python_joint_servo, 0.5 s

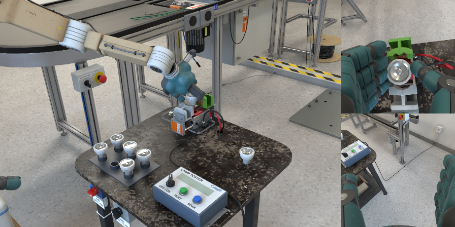R joints 19 -4 103 34 -72 59, 622 -12 1045, 60 63 -50, 69 -72 -8, 156, tips 0 -96 181, 43 93 184, 14 93 184, -14 93 184, -43 93 184. L joints 8 55 65 12 -77 164, 372 836 905, -9 67 -74, 99 -5 -16, 42, tips 0 37 180, 43 -31 183, 14 -31 183, -14 -31 183, -43 -31 183. Torso joints 619. Camera 1232 -103 1527, -63 60 -49, 71 70 -6
right.servo_j([0.334, -0.062, 1.802, 0.596, -1.265, 1.029])
right.gripper.move(0.156)
right.move_thumb(0.000, -0.096, 0.181)
right.move_index(0.043, 0.093, 0.184)
right.move_middle(0.014, 0.093, 0.184)
right.move_ring(-0.014, 0.093, 0.184)
right.move_little(-0.043, 0.093, 0.184)
left.servo_j([0.134, 0.960, 1.135, 0.213, -1.345, 2.857])
left.gripper.move(0.042)
left.move_thumb(0.000, 0.037, 0.180)
left.move_index(0.043, -0.031, 0.183)
left.move_middle(0.014, -0.031, 0.183)
left.move_ring(-0.014, -0.031, 0.183)
left.move_little(-0.043, -0.031, 0.183)
torso.move(0.619)

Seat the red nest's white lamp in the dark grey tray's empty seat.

right.servo_j([0.335, -0.063, 1.799, 0.595, -1.264, 1.030])
left.servo_j([-0.168, 1.096, 1.698, 0.337, -1.420, 2.896])
left.gripper.move(0.027)
left.move_thumb(0.000, 0.025, 0.177)
left.move_index(0.043, -0.026, 0.182)
left.move_middle(0.014, -0.025, 0.182)
left.move_ring(-0.014, -0.024, 0.182)
left.move_little(-0.043, -0.025, 0.182)
